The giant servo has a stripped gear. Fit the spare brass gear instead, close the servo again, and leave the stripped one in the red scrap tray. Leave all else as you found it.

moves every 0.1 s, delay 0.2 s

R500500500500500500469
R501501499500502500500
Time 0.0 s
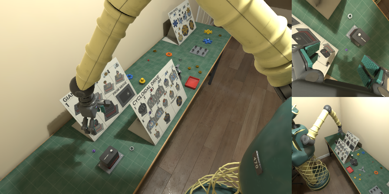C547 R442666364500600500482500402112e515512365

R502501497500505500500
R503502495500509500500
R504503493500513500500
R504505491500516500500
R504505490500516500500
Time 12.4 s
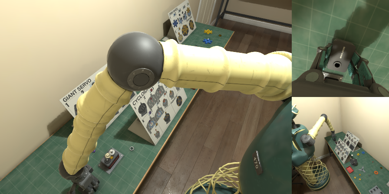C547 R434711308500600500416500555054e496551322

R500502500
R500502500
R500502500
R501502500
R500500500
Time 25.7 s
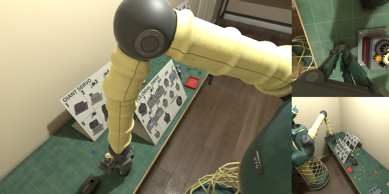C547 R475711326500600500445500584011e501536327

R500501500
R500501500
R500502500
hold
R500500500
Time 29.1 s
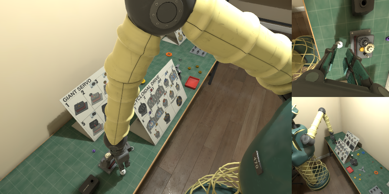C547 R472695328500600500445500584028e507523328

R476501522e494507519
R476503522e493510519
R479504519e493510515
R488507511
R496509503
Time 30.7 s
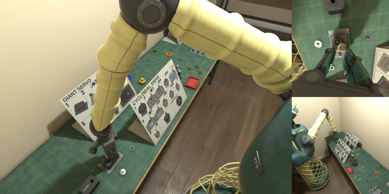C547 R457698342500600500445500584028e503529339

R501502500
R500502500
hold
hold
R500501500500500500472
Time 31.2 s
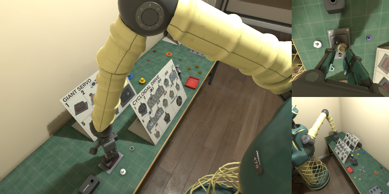C547 R457699342500600500445500584028e502530339

hold
hold
hold
hold
hold
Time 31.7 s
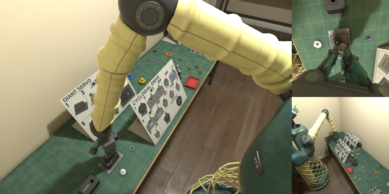C547 R457699342500600500445500584016e502530340

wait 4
R500500500
R500499500
R500498500
R500497500
R500497500
R500497499
R500497499
R500496500
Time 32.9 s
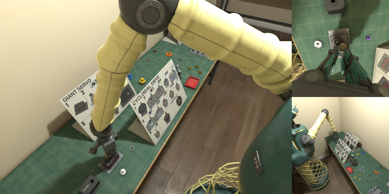C547 R457698342500600500445500584016e503529339

R500495500
R500495500
R500495500
R501495500
R501494500
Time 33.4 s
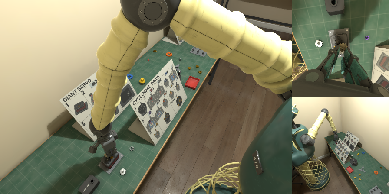C547 R457696342500600500445500584016e503527339

R500492500
R500491500
R500491500
R500491500
R500492500
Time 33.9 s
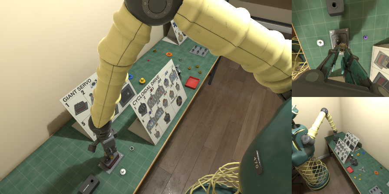C547 R457692342500600500445500584016e505524339

R501494500
R500496500
R500498500
hold
hold
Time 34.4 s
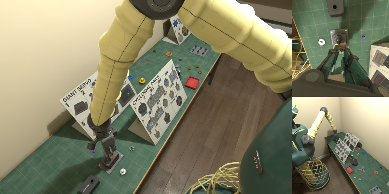C547 R457689342500600500445500584016e507522339

R501491501500497500500
R503480502500495500500e510484506
R505468502500492500500e516474508
R505459503500489500500e522468509
R506454504500487500500e526465511
R506454505500487499500e527466512
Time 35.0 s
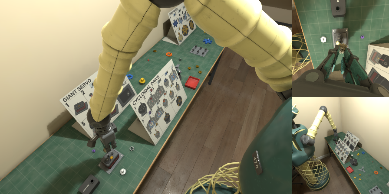C547 R458681343500600500439500579016e511515341

R506454505500488499500e528468512
R506454505500488499500e529469513
R508457506500487499500
R509461509500487500500
R512467513500488500500
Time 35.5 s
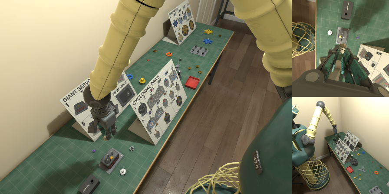C547 R462656345500600500422500563016e526496347

R515473517500488499500
R518479521500488499500
R523485525500489499500e523486529
R526491529500489500500e523489532
R528495533500489500500e522491531
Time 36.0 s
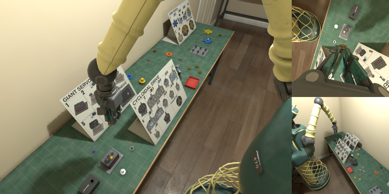C547 R469638353500600500409500542016e541484357

R530497534500489499500e522492530
R531498534501489499500e522493530
R530499534501488500500
R530499534500488500500
R531498535500489500500
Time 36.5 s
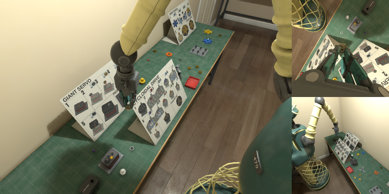C547 R485635371500600500403500522016e554479375

R530498532501490499500
R522499523501492499500
R513499514501495499500e512500513
R505500506e506500506
R501500502e501500500
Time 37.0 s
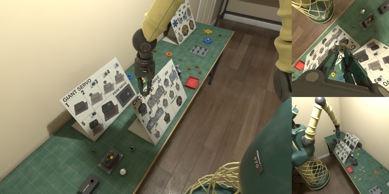C547 R500635387500600499400500503016e567477390

Re499500499
hold
R500500499
hold
R500500499500499500500 B500500497
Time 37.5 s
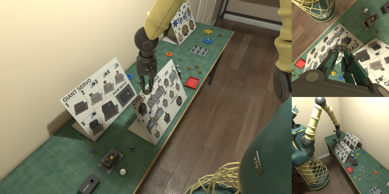C547 R502635390500600500400500501016e569477391

B500500490
B500500479
R501499501 B500500467
B500500456
R502500501500501501500 B500500447
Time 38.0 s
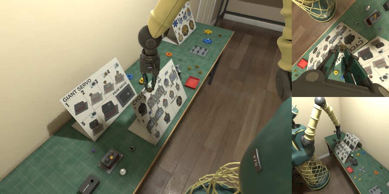C547 R507635396501600500400501504016e572477393

B500500439
B500500432
B500500427
B500500424
R501499500 B500500422
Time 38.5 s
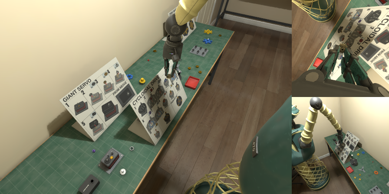C547 R534635420500600500404500528016e596477402

B500500423
B500500425
B500500429
B500500435
R499500499 B500500442
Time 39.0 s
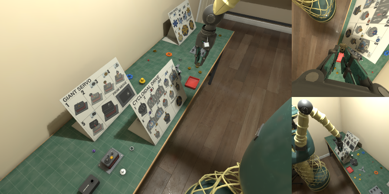C547 R577635441500600500416500554016e631477406

B500500450
R498500500 B500500459
B500500471
B500500482
R497500499 B501500493
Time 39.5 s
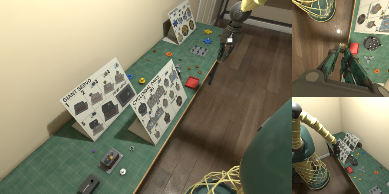C547 R607635447500600500428500569016e655477402

B509500499
B522500501
B536500501
R498502503499499499500 B547500501
B553500500
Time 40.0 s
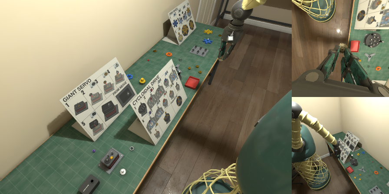C547 R606634452500600501429499571016e655477405

B555500500
B553500500
B547500500
B537500500
B523500500
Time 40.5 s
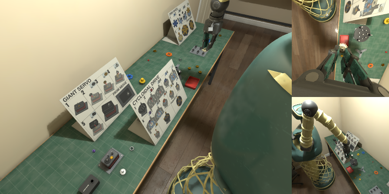C547 R591635474501600500429500570016e639477428

hold
R502497496501500501500
hold
hold
hold
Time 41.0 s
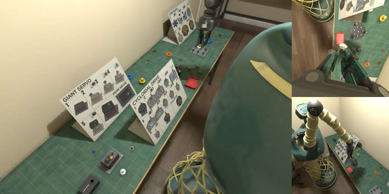C547 R585634482500600501429500570016e633477437

hold
hold
hold
hold
R500508501500499500500
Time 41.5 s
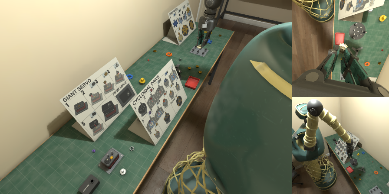C547 R585635483500600500429500570016e633477437

R501518500500498500500
R501530500500496500500
R501538500500495500500
R502543501500494500500e477523528
R502544500501494500500e477525529
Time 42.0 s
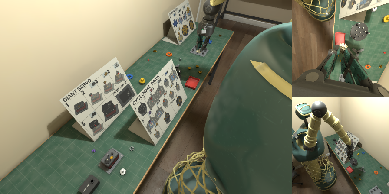C547 R586644483500600500426500567016e629481442

R502543500501495501500e475526527
R502542500500495501500e473527524
R501541500500494500500e473529524
R501541499501494500500e472530522
R501541500501495500500
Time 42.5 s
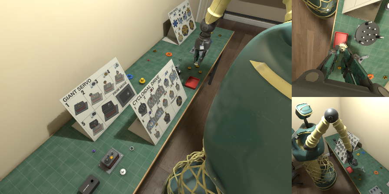C547 R587669483500600500419500559016e616495457

R502542500500495500500
R502541500
R502542500
R501543500
R499541500
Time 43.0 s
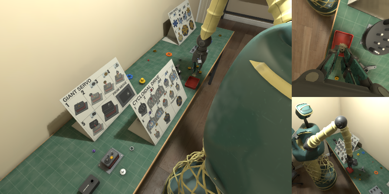C547 R588692484500600500415500552016e601513469

R499531499
R500518499
R500507499
hold
hold
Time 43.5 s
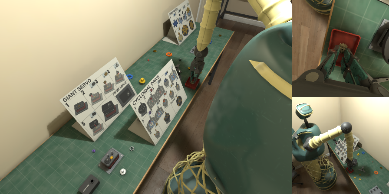C547 R588709484500600500415500552016e590531476

R500500500
hold
R500501500
hold
R499502500
R499502500
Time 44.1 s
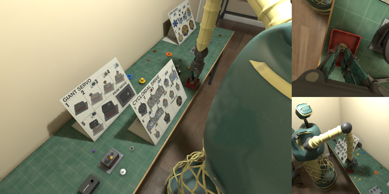C547 R587709484500600500415500552016e590531476

R500502499
R500502500
R500502500
R500502500
R500502500
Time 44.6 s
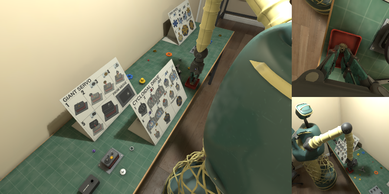C547 R587710483500600500415500552016e589533476

R499502500
R499502500
R500502500
R500502500
R500500500
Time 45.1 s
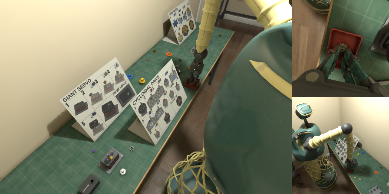C547 R587712484500600500415500552016e588534477

hold
hold
hold
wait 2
R500500499500500500514
R500500499500499500511
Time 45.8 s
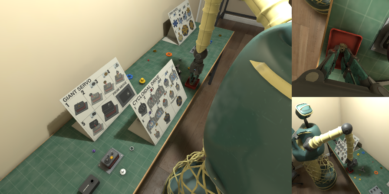C547 R587712484500600500415500552016e588534477

hold
hold
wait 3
R500498500
R500497500
R500493500
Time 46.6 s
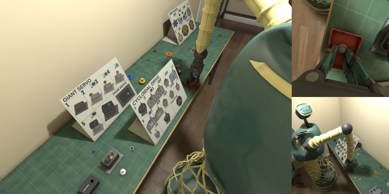C547 R587712484500600500414500551027e588534477

R499488500
R499481500
R500475499
R500480499
hold
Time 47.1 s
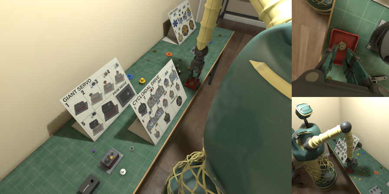C547 R587705484500600500414500551027e591529475

R499499500
hold
hold
R501496504500501500500
R501490512500503500500
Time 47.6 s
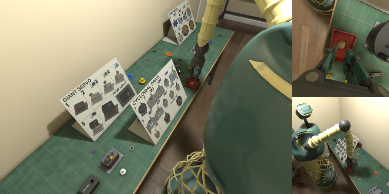C547 R587701484500600500414500551027e593524473

R501483522500504500500
R501476531500505500500
R497477535500506500500
R490483538500506500500
R483491539500505500500e515505507
